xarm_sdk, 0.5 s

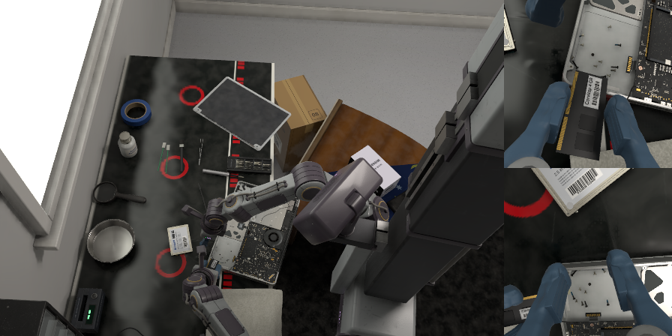R 509 -103 94, 23 4 -97, 4 -100 -3, 30. L 471 -16 77, -6 -67 -74, -100 9 0, 28. Base. Camera 301 486 1491, 7 -53 -85, -98 -20 4
right.set_servo_cartesian([509.3, -103.0, 93.9, -178.0, -13.4, 2.1])
right.set_gripper_position(354)
left.set_servo_cartesian([471.3, -16.4, 76.8, 179.8, -42.5, -95.2])
left.set_gripper_position(336)
base.move(0.0, 0.0, 0.0)

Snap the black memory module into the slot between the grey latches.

right.set_servo_cartesian([442.9, -191.8, 91.8, -177.9, -3.8, -21.9])
left.set_servo_cartesian([401.3, -87.3, 73.9, 179.5, -52.3, -95.9])
left.set_gripper_position(270)
